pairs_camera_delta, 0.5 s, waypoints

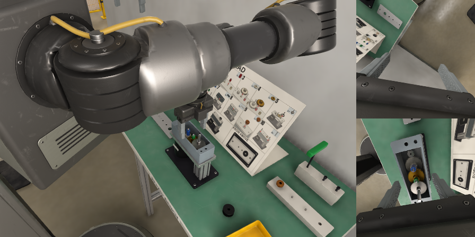R 47 36 783, 0 73 68, 84 -37 39, 72. L -177 -412 883, 0 73 68, -83 -37 41, 110. Base. Camera 1554, 0 -73 -68

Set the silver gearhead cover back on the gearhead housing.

R: position x=-20 y=-52 z=+9 rotation rx=-0.1 ry=+0.1 rz=-0.1 | L: position x=+0 y=+0 z=+0 | base forward=+0 left=+0 turn_left=+0.0
